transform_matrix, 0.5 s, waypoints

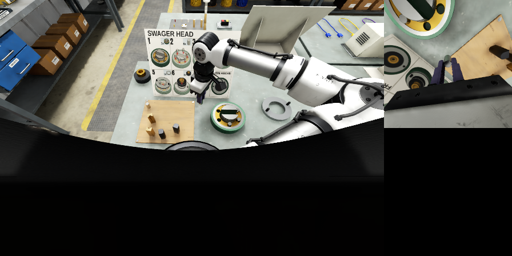R 613 -41 104, 0 1 -100, -85 53 0, 18. Base. Head 0 63. Camera 233 0 557, 45 0 -89, 0 -100 0
matrix: -0.529 -0.849 0.001 0.613 -0.849 0.529 0.006 -0.041 -0.005 0.003 -1.000 0.104; gripper: 0.018
base: 0.000 0.000 0.000
head: -0.001 1.099

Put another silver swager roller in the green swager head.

matrix: -0.529 -0.849 0.000 0.602 -0.849 0.529 0.003 -0.130 -0.002 0.002 -1.000 0.095; gripper: 0.012
